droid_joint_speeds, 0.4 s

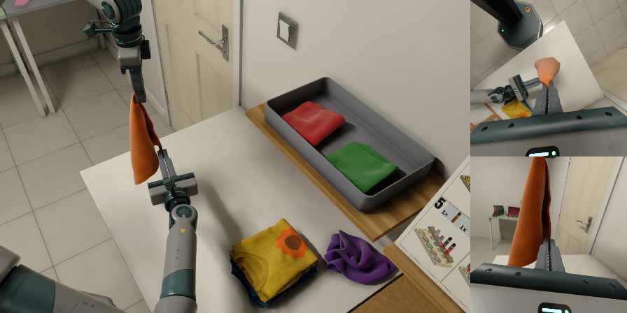R joints 45 40 -72 104 -27 16 -99, 580 32 223, 24 97 -4, 97 -24 0, 3. L joints 124 22 -110 101 119 -79 45, 562 68 427, 0 0 -100, 43 91 0, 4. Torso joints 781. Base. Camera 304 -800 1115, 37 58 -73, 84 -54 0

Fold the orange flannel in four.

[0.01, -0.02, -0.01, -0.01, -0.01, -0.01, 0.01, 0.96, 0.00, 0.00, 0.00, 0.00, 0.00, 0.00, 0.00, 0.99, 0.000, 0.000, 0.000, 0.000]
